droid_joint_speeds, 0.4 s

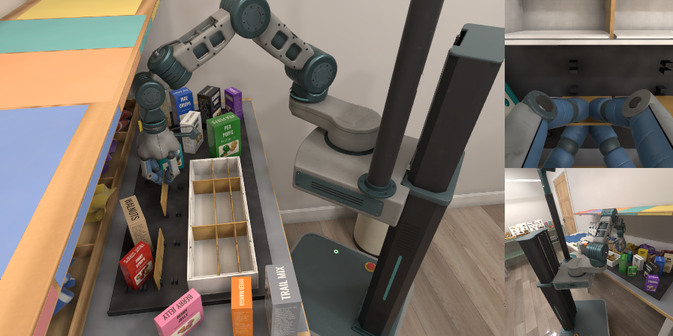R joints 12 -71 42 85 1 53 -26, 462 355 73, 1 1 -100, 10 99 1, 4, tips 0 -11 157, 12 0 157, 0 12 157, -12 0 157. Torso joints 591. Base. Camera -158 868 704, 42 -66 -62, -85 -53 -1

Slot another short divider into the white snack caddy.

[0.15, -0.24, -0.35, 0.22, -0.11, -0.02, -0.57, 1.00, 0.000, 0.000, 0.000, -0.004, 0.000, -0.004, 0.000, -0.002, -0.002, 0.002, 0.000, -0.003, 0.000, 0.000, 0.000, 0.000]
